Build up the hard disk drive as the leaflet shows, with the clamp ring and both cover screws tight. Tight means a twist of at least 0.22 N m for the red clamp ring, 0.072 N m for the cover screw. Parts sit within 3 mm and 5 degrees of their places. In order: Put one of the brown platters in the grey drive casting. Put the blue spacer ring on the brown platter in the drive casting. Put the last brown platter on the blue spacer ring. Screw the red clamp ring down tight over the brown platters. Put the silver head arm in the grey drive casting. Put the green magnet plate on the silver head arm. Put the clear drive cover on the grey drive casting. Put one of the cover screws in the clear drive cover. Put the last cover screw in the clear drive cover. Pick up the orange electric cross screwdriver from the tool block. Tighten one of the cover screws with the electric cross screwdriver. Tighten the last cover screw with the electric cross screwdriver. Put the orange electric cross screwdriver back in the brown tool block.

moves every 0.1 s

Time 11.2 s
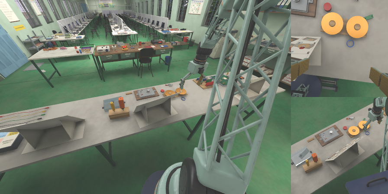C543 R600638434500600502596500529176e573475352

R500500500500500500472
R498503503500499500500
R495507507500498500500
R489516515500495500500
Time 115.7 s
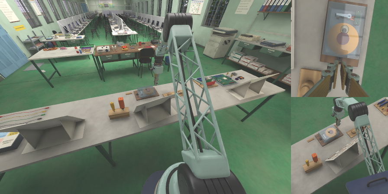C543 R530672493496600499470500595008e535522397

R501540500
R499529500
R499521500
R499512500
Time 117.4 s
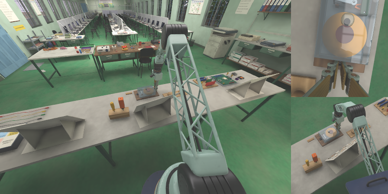C543 R530689493497600500470499595008e534531402

hold
hold
hold
hold
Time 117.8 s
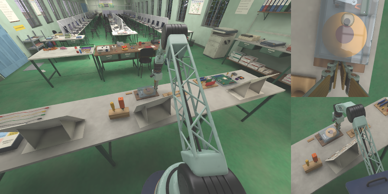C543 R530689493497600500470499595008e534531402

R500500500500500500516
hold
hold
hold
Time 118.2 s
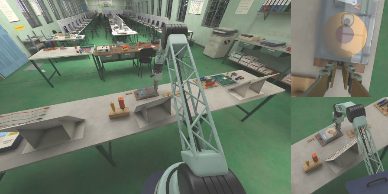C543 R530689493497600500470499595024e534531402

hold
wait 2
R499499500
hold
R500493501
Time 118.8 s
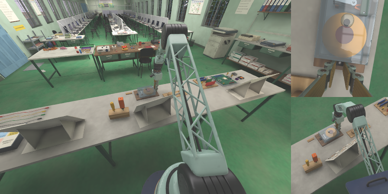C543 R530689493497600500470499595024e534531402

R500485501
R498469500
R495456499
R482456497
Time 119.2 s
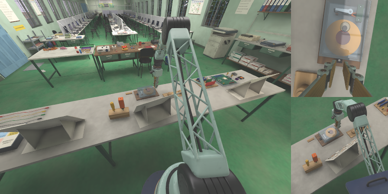C543 R528675493497600501470499595024e533524399

R465466496
R450482495
R443491495
R441499495
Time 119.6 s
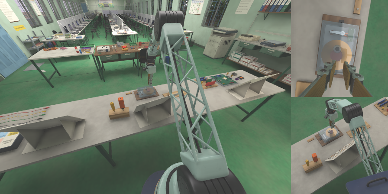C543 R508668491498600500470499595024e523518394

R441502494
R442502493
R442501492
R442501493500501501500
